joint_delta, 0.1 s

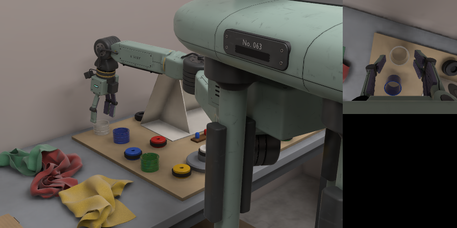R joints 23 97 -89 50 -85 83 0, 949 53 80, 18 9 -98, 47 -88 0, 70. Torso joints 587. Base. Camera -424 534 613, 82 -45 -35, -49 -87 -2

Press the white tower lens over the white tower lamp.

R499491496498496492499494 B500500500
